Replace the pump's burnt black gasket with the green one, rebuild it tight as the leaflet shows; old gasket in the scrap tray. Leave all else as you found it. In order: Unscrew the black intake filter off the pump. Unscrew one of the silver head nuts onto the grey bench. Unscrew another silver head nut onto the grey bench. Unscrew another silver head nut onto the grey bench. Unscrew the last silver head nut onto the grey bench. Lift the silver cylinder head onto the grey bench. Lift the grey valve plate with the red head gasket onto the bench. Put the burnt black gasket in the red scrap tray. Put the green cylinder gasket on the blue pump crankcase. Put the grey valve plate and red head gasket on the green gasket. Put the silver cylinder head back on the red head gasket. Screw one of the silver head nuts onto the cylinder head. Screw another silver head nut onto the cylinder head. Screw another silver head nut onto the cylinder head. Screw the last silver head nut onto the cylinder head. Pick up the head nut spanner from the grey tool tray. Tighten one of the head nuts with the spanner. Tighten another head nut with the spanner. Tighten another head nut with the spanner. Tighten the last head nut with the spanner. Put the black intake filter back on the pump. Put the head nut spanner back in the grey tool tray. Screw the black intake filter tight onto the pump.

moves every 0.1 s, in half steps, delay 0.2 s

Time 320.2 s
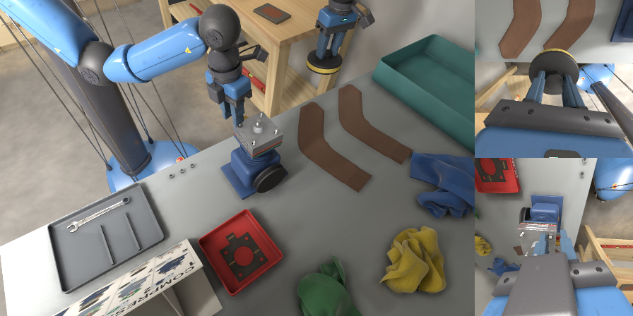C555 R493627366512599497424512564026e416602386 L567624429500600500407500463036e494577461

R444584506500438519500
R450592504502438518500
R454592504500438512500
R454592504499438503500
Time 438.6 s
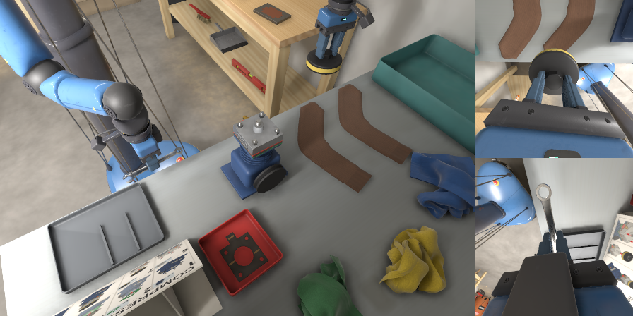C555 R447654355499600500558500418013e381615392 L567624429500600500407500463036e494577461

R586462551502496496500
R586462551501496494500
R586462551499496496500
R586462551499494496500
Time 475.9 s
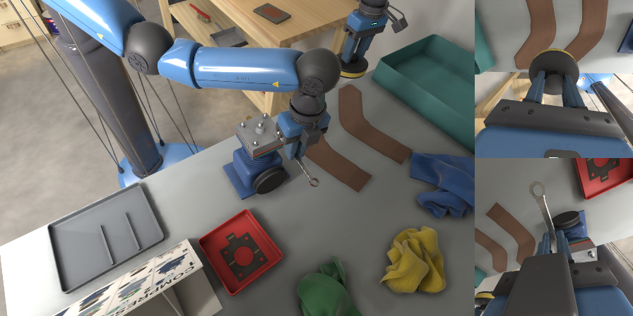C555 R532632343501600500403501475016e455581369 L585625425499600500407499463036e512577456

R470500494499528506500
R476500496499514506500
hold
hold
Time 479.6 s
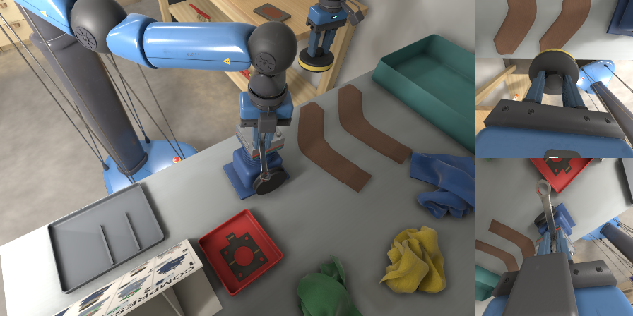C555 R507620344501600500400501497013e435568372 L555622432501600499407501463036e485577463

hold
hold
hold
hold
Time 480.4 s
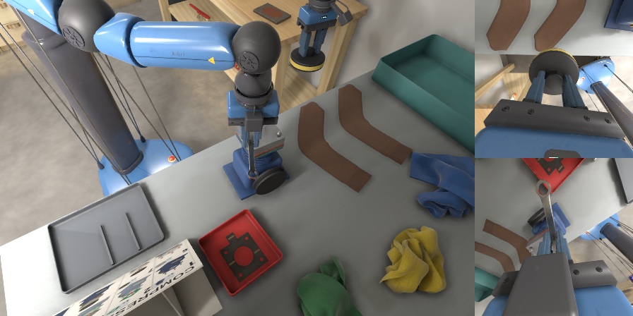C555 R506621344500600500400500497013e432568372 L553623432500600500407500463036e481577463

hold
hold
hold
hold
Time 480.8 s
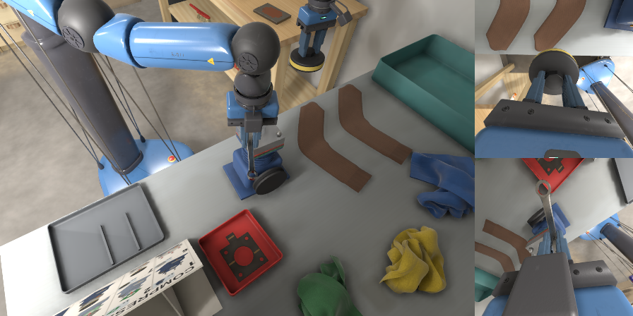C555 R507622344500600500400500497013e432568372 L555625432500600500407500463036e482577463

hold
hold
R498512501
R497522502500498500500
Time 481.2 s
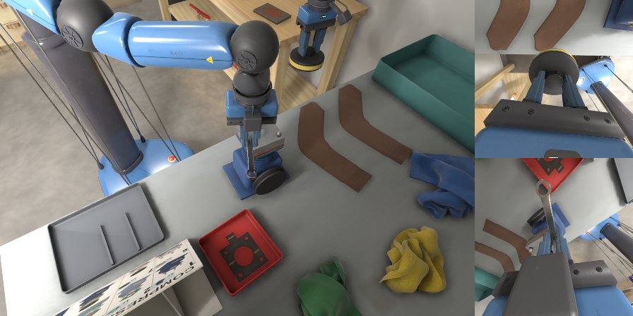C555 R506621344500600500400500497013e432568372 L554624432500600500407500463036e481577463

R494524502
R494522502
R494522502
R497522502
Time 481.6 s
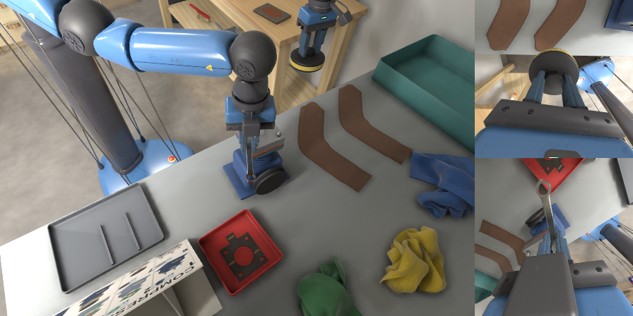C555 R506626344500600500400500496013e431571373 L554624432500600500407500463036e482577463

R498522501
R499520503
R497510507
R495502510500502500500
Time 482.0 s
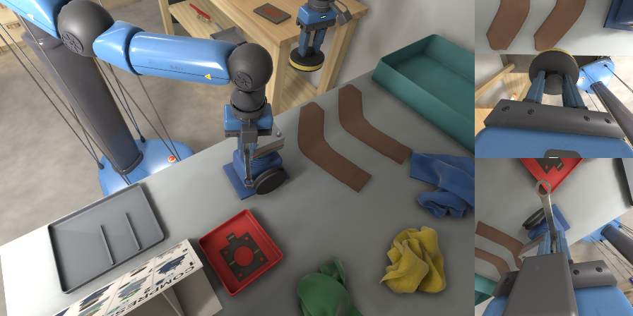C555 R505631344500600500400500496013e430571373 L554624432500600500407500463036e481577463

R492498513500504500500
R488498515501506502500
hold
hold
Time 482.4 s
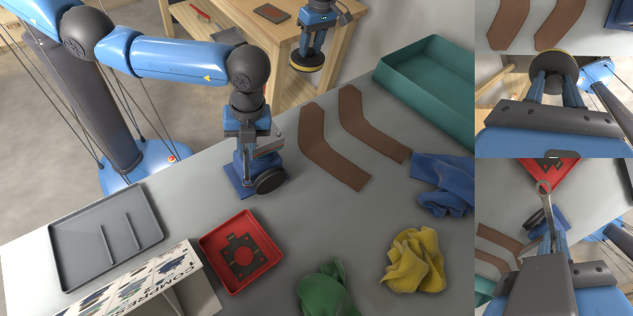C555 R504632345501600499400501501013e429575374 L554624431500600500407500463036e482577463

hold
R494500509
hold
R495500503503500501500
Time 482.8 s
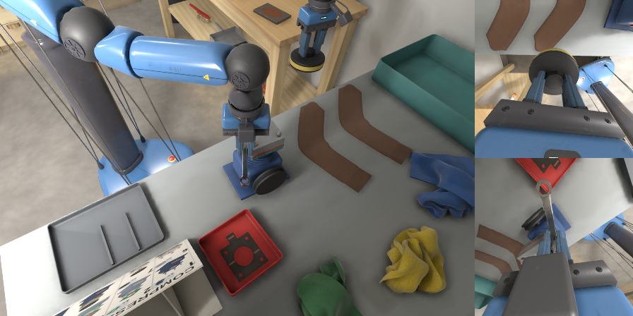C555 R504632346501600499400501501013e429575374 L554624432500600500407500463036e482577463

R496498498
R494498499501502502500
R495498503499504503500
R494500509500504500500
R490500511500506500500
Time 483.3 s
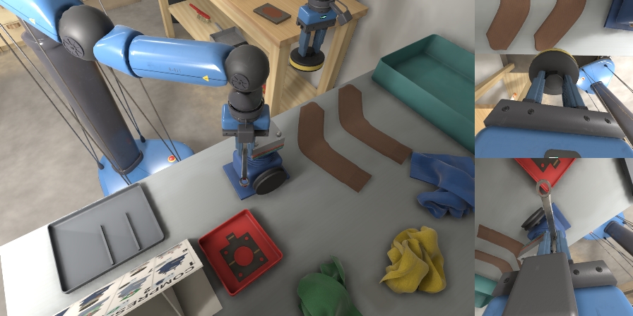C555 R504632346500600500400500503013e429574374 L554624432500600500407500463036e481577464

hold
hold
R495498510
hold
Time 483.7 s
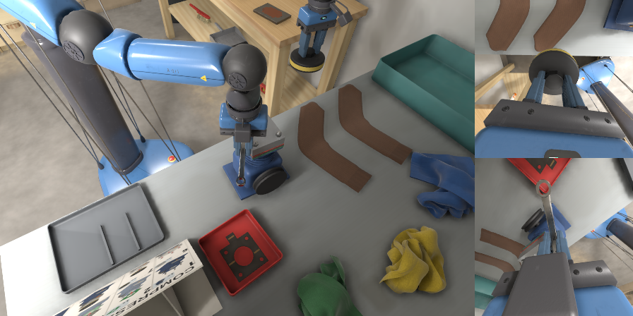C555 R503632346501600500400501508013e428576375 L554624431500600500407500463036e482577463

hold
R500500507503490501500
R508500505503484501500
R509498503501482502500
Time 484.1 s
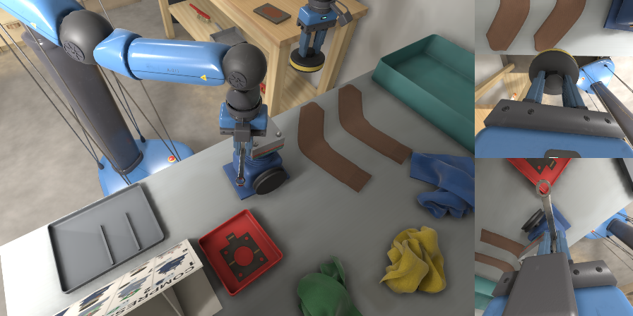C555 R503632346501600499400501507013e428576375 L554624431500600500407500463036e482577463

R510498501501482502500
R509500499501484502500
R509500499502486499500
R502500503502494499500
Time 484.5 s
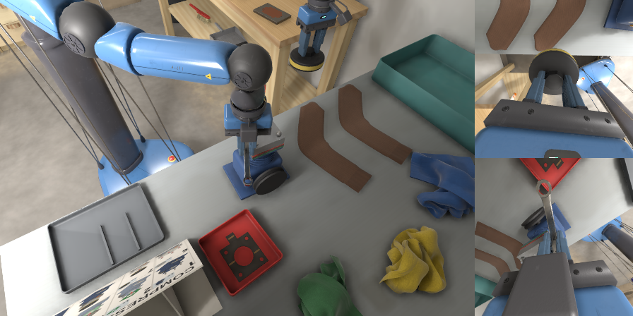C555 R506632346500600500400500495013e431571374 L554624432500600500407500463036e481577464

R497498509500500500500
R493498512500504500500
R490500514501506502500
hold
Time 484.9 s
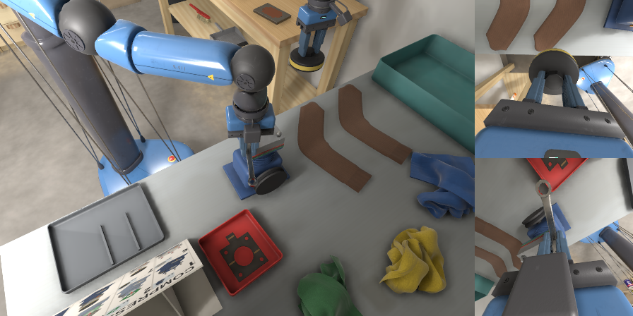C555 R506632345500600500400500492013e430572374 L554624432500600500407500463036e482577463

hold
hold
hold
R490500507501508502500
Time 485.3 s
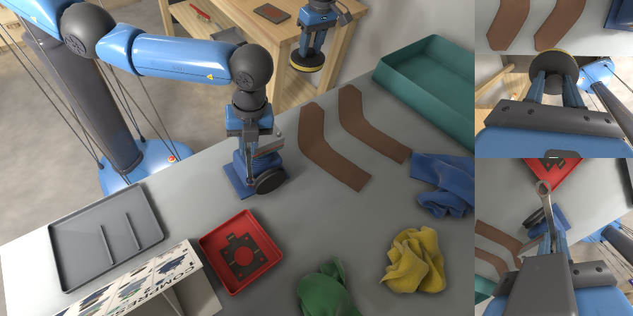C555 R506632346501600499400501495013e430572374 L554624431500600500407500463036e482577463

R484500501503516501500
R484500498503518501500
R486498497501518502500
R488498500498512501500
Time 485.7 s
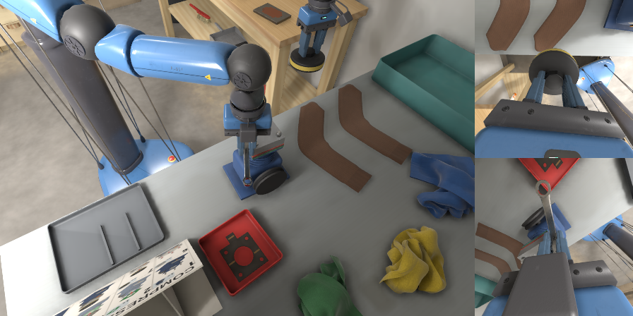C555 R504632346501600500400501503013e429574374 L554624432500600500407500463036e481577464

R492498505500506500500
R492500510501506502500
R492500513501506502500
R494500513500502500500
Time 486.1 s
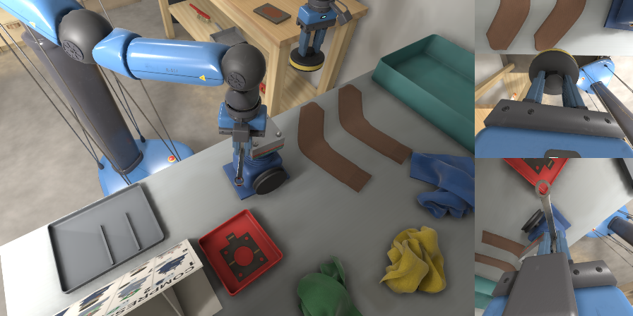C555 R502632346500600500401500512013e427577375 L554624432500600500407500463036e481577463

hold
hold
R504500509501490502500
R510500508501480502500
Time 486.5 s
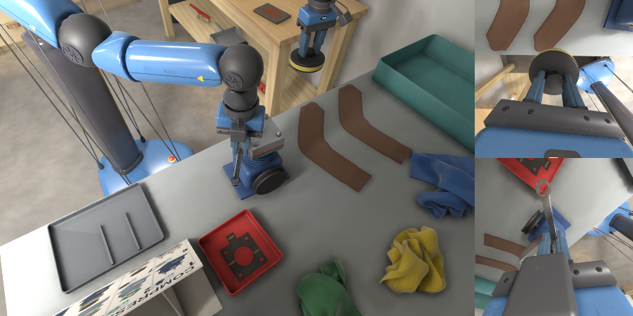C555 R502632346501600499401501515013e427578375 L554624431500600500407500463036e481577463

R513498506503478501500
R512498504502478499500
R516500502502478499500
R516500502501480502500
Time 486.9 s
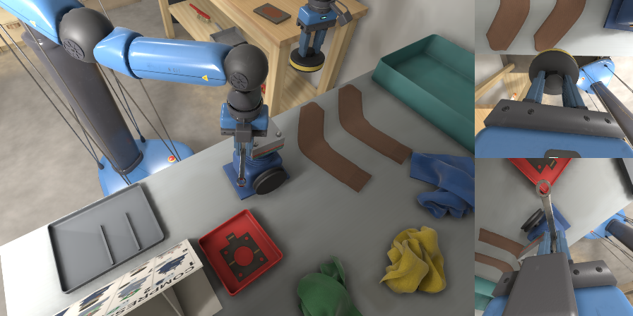C555 R504632346500600500400500503013e429574374 L554624432500600500407500463036e481577464

R514498500500480500500
R513500501501482497500
R506500506
R499498510500498500500
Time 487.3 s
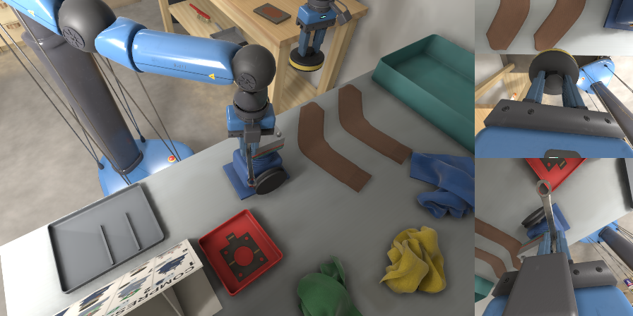C555 R507632345500600500401500488013e432568373 L554624432500600500407500463036e481577463

R495500515501502502500
R491500515501504502500
R491500515
R493500514503500501500
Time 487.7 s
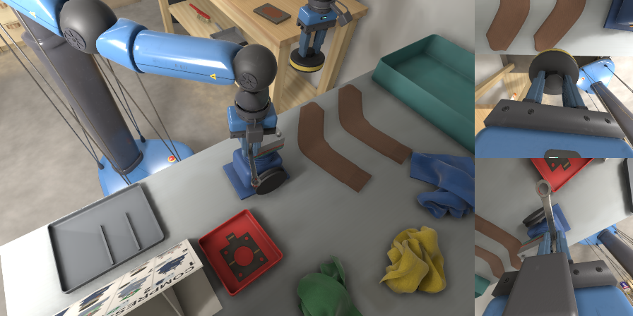C555 R507632345500600499401500488013e431571374 L554624431500600500407500463036e482577463

hold
hold
hold
R486500512502508503500
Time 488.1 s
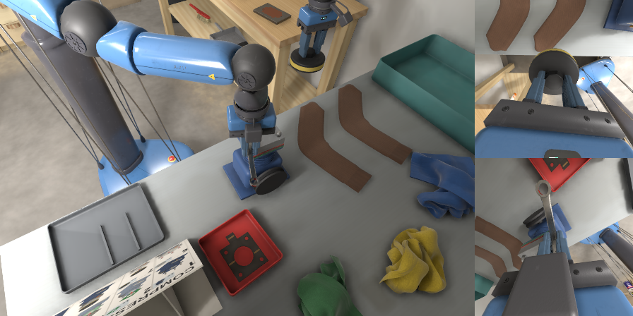C555 R507632345501600499400501490013e431571374 L554624431500600500407500463036e482577463

R479500509502518503500
R477500505503522501500
R478500500503524501500
R482498498501524502500
